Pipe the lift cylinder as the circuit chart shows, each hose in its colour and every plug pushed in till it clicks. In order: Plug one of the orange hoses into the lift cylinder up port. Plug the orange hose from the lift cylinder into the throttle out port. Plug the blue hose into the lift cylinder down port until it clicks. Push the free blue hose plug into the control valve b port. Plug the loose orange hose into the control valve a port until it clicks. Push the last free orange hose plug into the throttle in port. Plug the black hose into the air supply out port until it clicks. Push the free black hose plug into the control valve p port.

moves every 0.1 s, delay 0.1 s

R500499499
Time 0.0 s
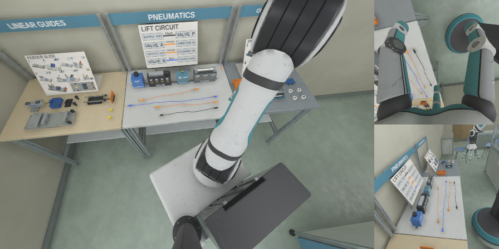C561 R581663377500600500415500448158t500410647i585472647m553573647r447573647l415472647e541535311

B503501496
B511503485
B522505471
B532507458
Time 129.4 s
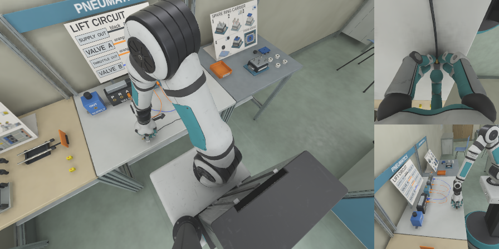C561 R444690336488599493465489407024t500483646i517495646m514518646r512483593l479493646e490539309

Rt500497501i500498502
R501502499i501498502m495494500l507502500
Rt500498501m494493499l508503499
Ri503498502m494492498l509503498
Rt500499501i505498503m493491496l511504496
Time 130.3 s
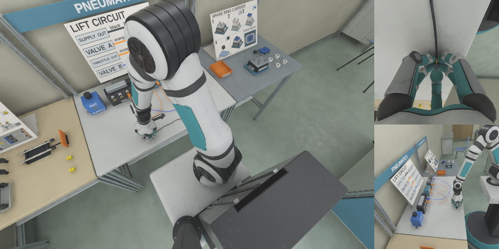C561 R444690336489599493465489407017t500483646i517494647m507509645r512483593l489496646e490539309

hold
Rt500499500i500501500
Rt500499499i499501500
hold
Rt500500498i499501500
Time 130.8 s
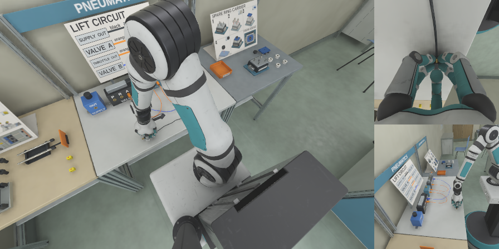C561 R444690336488599493465489407017t500482646i517494646m507508646r512483593l489495646e490539309

hold
R501497500t500500501i500501501
R501491500500501500500
R498481501500503500500i501499500
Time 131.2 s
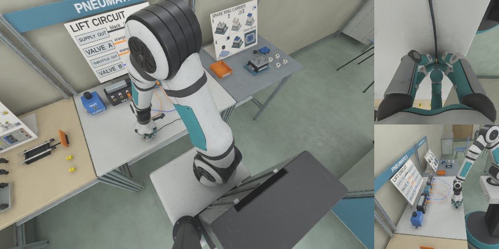C561 R444689336488599493465489407017t500482645i517495647m507507646r512483593l489495646e490539309

R493473501499506500500
R485471503500512500500
R477473506500518500500t500501500m492493494
R470477507500522500500t500502499
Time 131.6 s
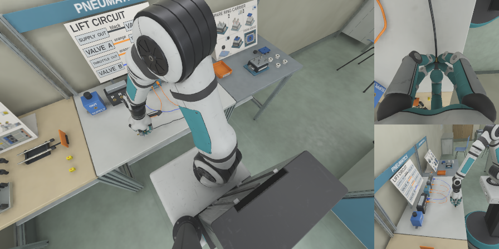C561 R439678337487599494452489413017t500482646i518494647m507507645r512483593l489495646e495535304

R467482508500524500500t500503499
R466488508499525500500
R466492508499526500500
R466495508500526501500
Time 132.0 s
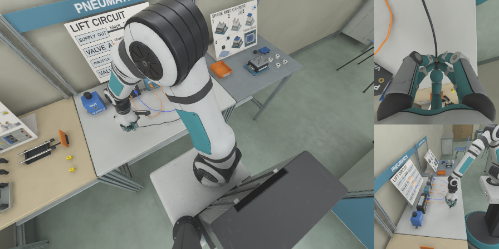C561 R424671341487599498423489437016t500483646i518494647m507507646r512483593l490495646e493536302

R466497508500526501500
R467499508500526500500
R466500507500526500500
R466500507500526501500
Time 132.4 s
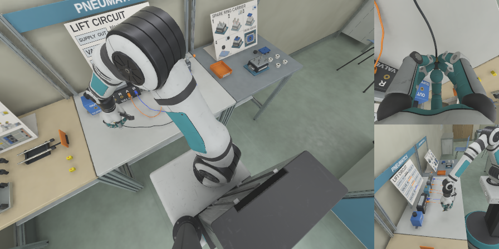C561 R408671345488599504405489472016t500483646i518494647m507507646r512483593l490495646e484540304

R465500508501525501500
R465500509501525500500
R465501510500525500500
R466503513500523501500
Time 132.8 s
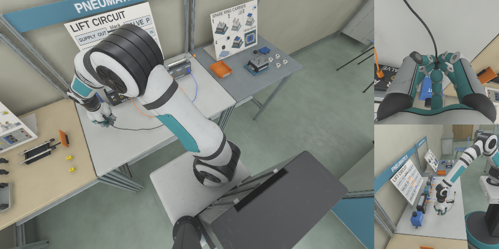C561 R392671349490599509401489511016t500483646i518494647m507507646r512483593l490495646e474548306

R468506516500520501500
R473509520500514501500
R478511522500508501500
R484511522500504500500
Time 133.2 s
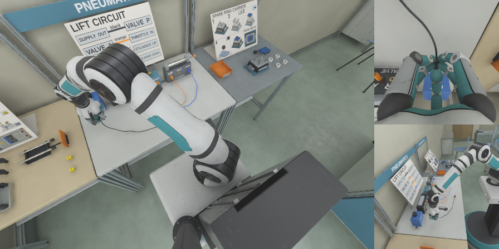C561 R379675357493599511407489536016t500483646i518494647m507507646r512483593l490495646e463559311

R487509521
R490506518501500501500
R493503514
R496501509
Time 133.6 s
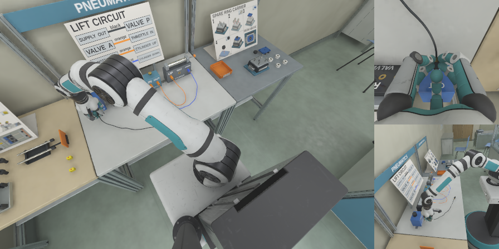C561 R373679366493599511408489538016t500483646i518494647m507507646r512483593l490495646e458569316

R498499505
hold
R501499500
hold
hold
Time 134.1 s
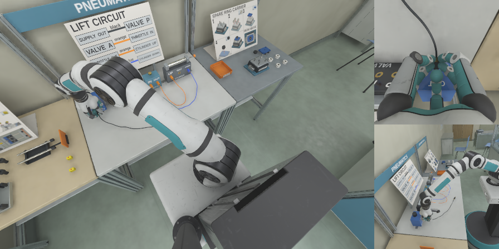C561 R371679368493599511408489538016t500483646i518494647m507507646r512483593l490495646e457571317

Rt500498501m492492494l510505496
Rm489490490l512507492
Rt500497500
Rt500499500
Rm489490491
